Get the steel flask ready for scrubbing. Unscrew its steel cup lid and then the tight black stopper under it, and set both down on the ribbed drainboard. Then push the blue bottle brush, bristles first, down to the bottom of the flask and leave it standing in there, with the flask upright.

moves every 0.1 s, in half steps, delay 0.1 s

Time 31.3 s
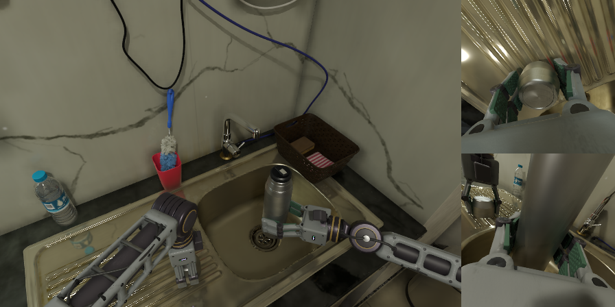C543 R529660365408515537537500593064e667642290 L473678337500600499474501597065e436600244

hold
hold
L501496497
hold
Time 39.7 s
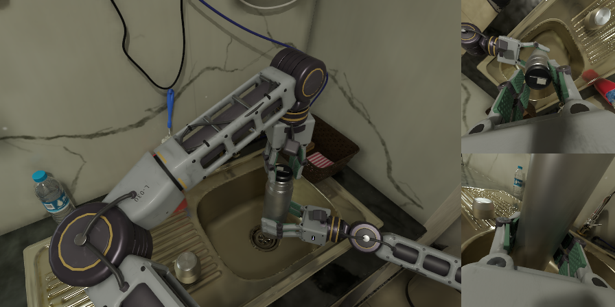C543 R529660365408514537537501593064e667643289 L530614365503600500404503473046e458589300

L500498496498418508500
L500498496497418506500
L500498496496418505500
L500498496496424505500e509490509
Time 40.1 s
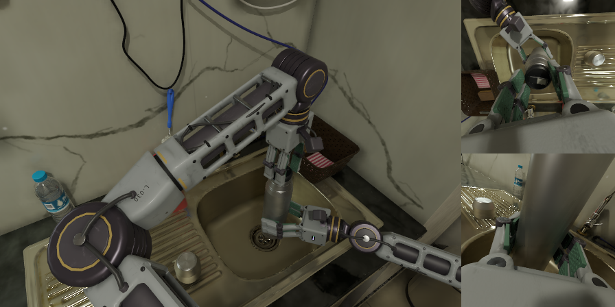C543 R529660365408515537537501593064e667642290 L530614365502600501437502422046e458589300

L500498496496432505500
L500498496496452505500
L500498496496478505500
hold
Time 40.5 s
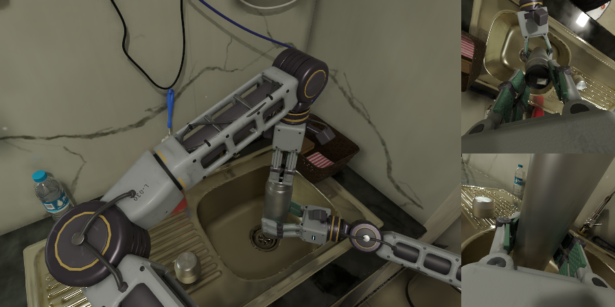C543 R529660365408515537537501593064e667642290 L530614365502600502481502402046e458588300

hold
L500498496495500503516
hold
L503498496497502504500
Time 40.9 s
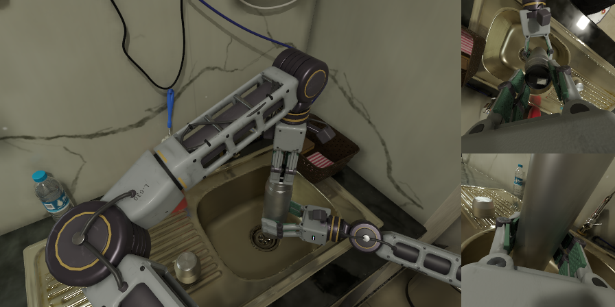C543 R529660366408515537537500593064e667641290 L530614365501600501484501401049e458588300

hold
L503496496500504500500
L501496497500524500500
L501496497500548500500
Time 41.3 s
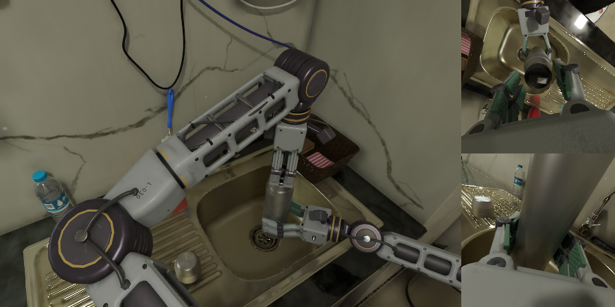C543 R529660366408515537538500593064e668642290 L530614365500600500482500402062e458588301

L503496496500568500500
L503496496500578500500
L503496496502582499500e505496504
L503496496502582499500
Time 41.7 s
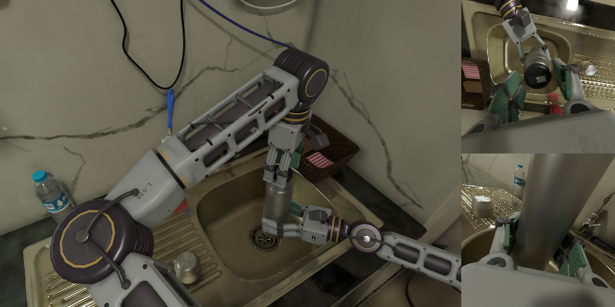C543 R529660366408515537537500593064e668642290 L530614365500600500441500419062e459589301

L501496497502580499500
L501496497500582500500
L501496497500582500500
L504496498500582500500
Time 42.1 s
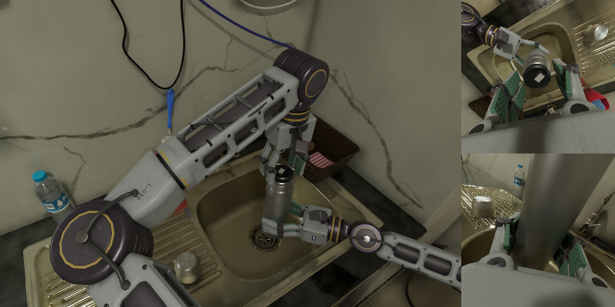C543 R529660365408515537538500593064e667642290 L530614365500600500405500468062e458589301

L503496496502582499500e505498504
L503498496502582499500
L501496497500580500500
L501496497500582500500
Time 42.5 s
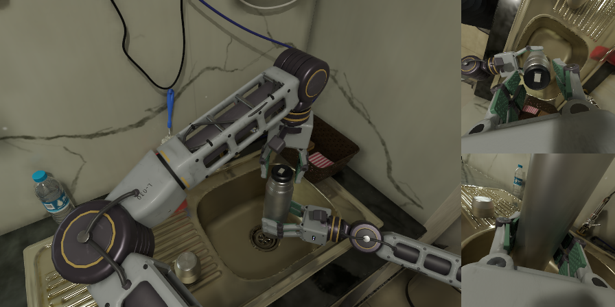C543 R529660366408515537537500593064e668642290 L530614365500600500404500528062e459590301

L503496496500582500500
L503496496502582499500e500498500
L503496496502582499500
L501496497500582500500
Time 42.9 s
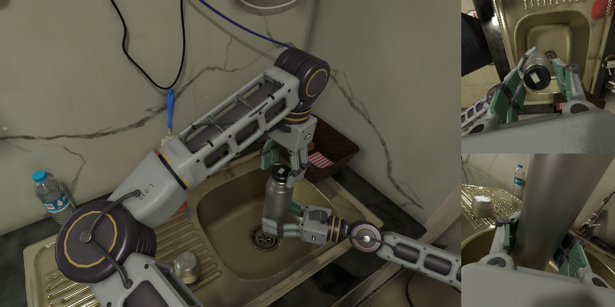C543 R529660366408515537537500593064e668642290 L530614365500600500438500579062e459590302

L501498497500582500500
L501496497500582500500
L503496496500582500500
L503496496501582497500e500500500
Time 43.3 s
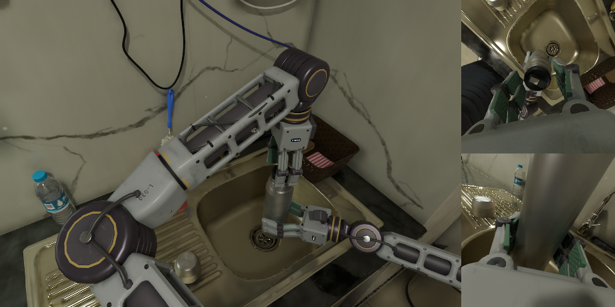C543 R529660366408515537538500593064e667642290 L530614365500600500494500600062e459591302

L503496496501580497500
L501496497502582499500
L503496496500582500500
L503498496500582500500
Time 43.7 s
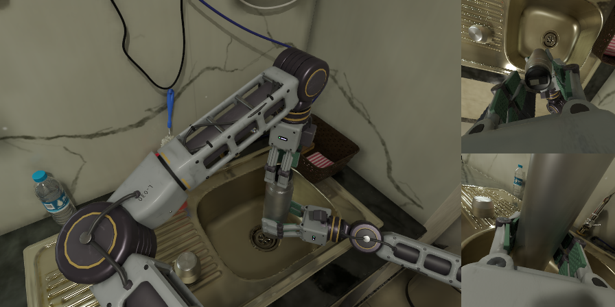C543 R529660365408515537537500593064e667642290 L530614365500600500552500585062e459591302

L503498496502582499500e505498504
L501496497502582499500
L501494497500582500500
L503496496500576500500
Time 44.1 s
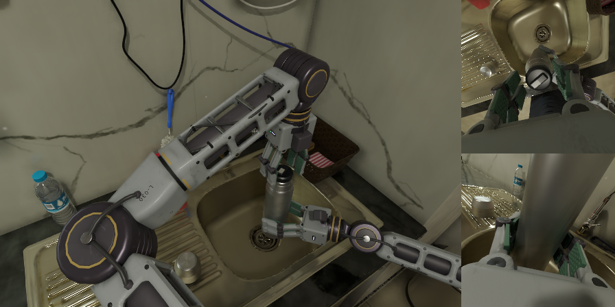C543 R529660366408515537537500593064e668642290 L530614365500600500592500540062e459592302

L503498496502568499500
L501498497500548500500
L501496497500522500500e500496500
hold
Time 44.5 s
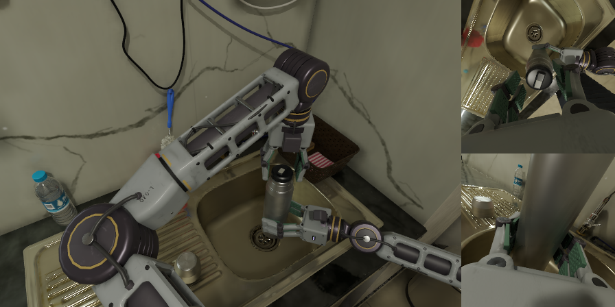C543 R529660365408515537537500593064e668642290 L530614365500600500600500492062e459593303

hold
L503496496500500500500
hold
hold
L501496497500500500472
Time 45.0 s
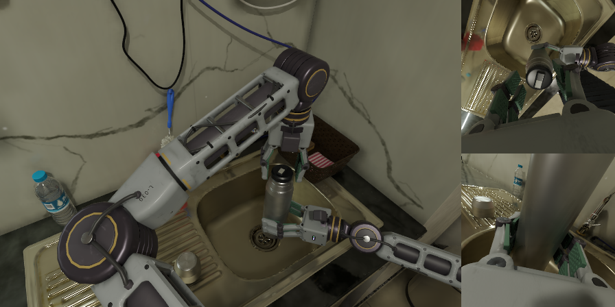C543 R529660365408515537538500593064e667642290 L530614365500600500599500489062e459592302

hold
hold
hold
hold
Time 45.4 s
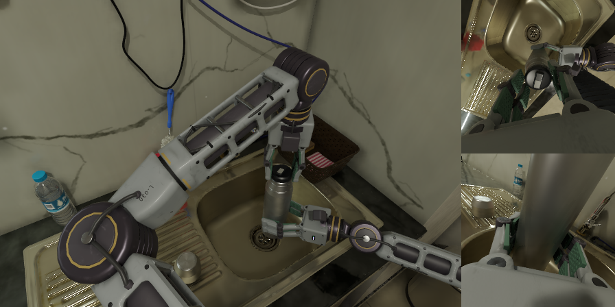C543 R529660366408515537537500593064e667642290 L530614365500600500599500489047e459592302

hold
L503498496501486502500
L503498496501462502500
L501498497501440502500e503490501
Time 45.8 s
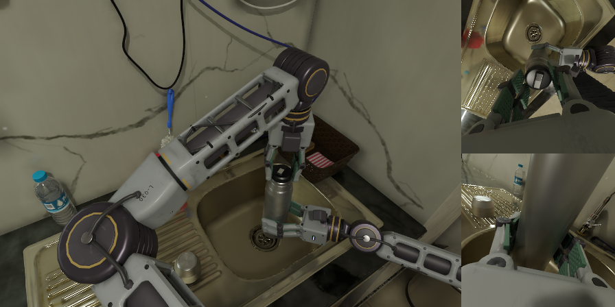C543 R529660366408515537537499593064e667642290 L530614365500600500600500497046e459592302

L501496497501426502500e498472492
L501496497501418502500e498460488
L501496497501416502500e500456488
L501498497502414504500e501452486
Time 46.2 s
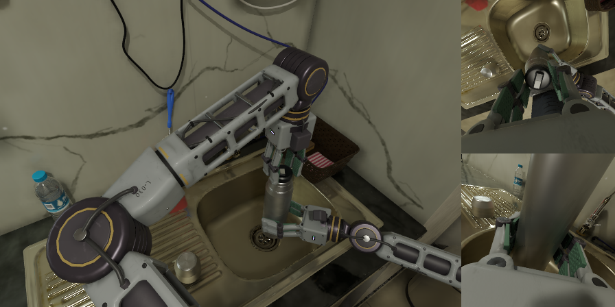C543 R529660366408515537537500593064e667642290 L530614365501600499587500550046e458587300

L503498496502414504500e501456486
L501498497502416504500e505468493
L501498497502416504500
L501498497502416504500
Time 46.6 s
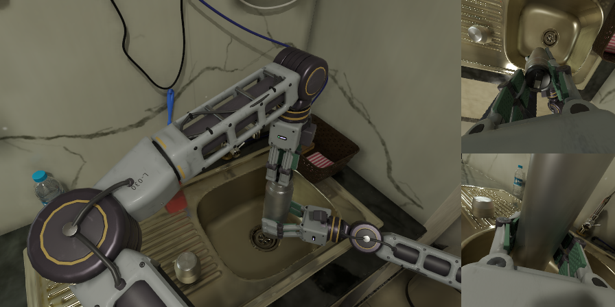C543 R529660365408514537537500593064e667643289 L530614365501600499540501591046e458578297

R503494496 L502498499502418504500
L502498499500418504500e503492501
L502498499500418504500
L501498497503420505500
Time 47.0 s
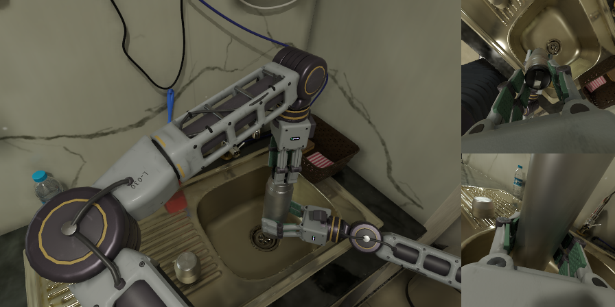C543 R529660366408514537537500593064e667643289 L530613365502600498480502598046e458577297

L501500497503418505500e504494503
L499500498501416506500
L499498498501416506500
L499500498501418506500e506492503
